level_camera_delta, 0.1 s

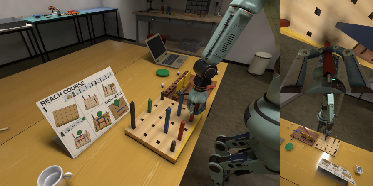R 271 545 588, -1 100 1, 60 -1 80, 9, tips 0 -9 143, 12 5 145, -14 6 145. Base. Camera 1373, -1 58 81, 100 1 0

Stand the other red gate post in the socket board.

R500506500500500500491t500506497i479496488m521495489 B500500500
